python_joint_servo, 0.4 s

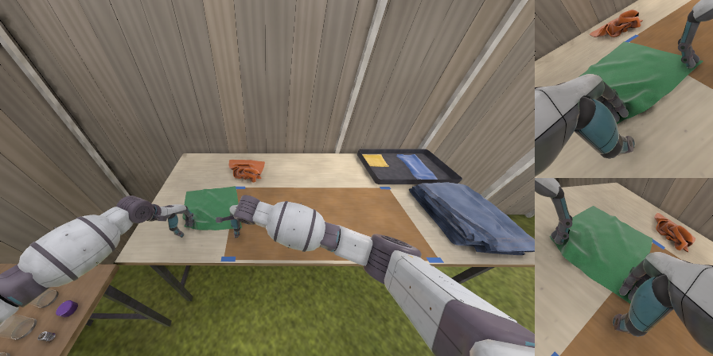R joints 52 20 -73 99 27 -71 63, 573 144 827, -17 14 -98, 96 25 -13, 41, tips 21 27 153, 30 89 154, 6 89 154. L joints 22 59 -31 100 62 -52 13, 575 378 827, -18 -15 -97, -96 24 14, 41, tips 21 -28 153, 30 -89 154, 6 -90 155. Torso joints 563. Base. Head 0 42. Camera 116 -3 1551, 74 0 -67, 0 -100 0
right.servo_j([0.903, 0.348, -1.281, 1.725, 0.463, -1.232, 1.104])
right.gripper.move(0.041)
right.move_thumb(0.021, 0.027, 0.153)
right.move_index(0.030, 0.089, 0.154)
right.move_middle(0.006, 0.089, 0.154)
left.servo_j([0.378, 1.033, -0.532, 1.751, 1.084, -0.913, 0.229])
left.gripper.move(0.041)
left.move_thumb(0.021, -0.028, 0.153)
left.move_index(0.030, -0.089, 0.154)
left.move_middle(0.006, -0.090, 0.155)
torso.move(0.563)
base.move(0.000, 0.000, 0.000)
head.move(-0.001, 0.732)

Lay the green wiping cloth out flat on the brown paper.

right.servo_j([0.903, 0.348, -1.280, 1.718, 0.471, -1.231, 1.101])
right.gripper.move(0.042)
right.move_thumb(0.021, 0.028, 0.153)
right.move_index(0.030, 0.088, 0.154)
right.move_middle(0.005, 0.092, 0.156)
left.servo_j([0.381, 1.031, -0.534, 1.749, 1.088, -0.916, 0.225])
left.gripper.move(0.042)
left.move_index(0.030, -0.088, 0.154)
left.move_middle(0.006, -0.091, 0.156)
base.move(0.001, 0.000, 0.000)
head.move(-0.001, 0.731)
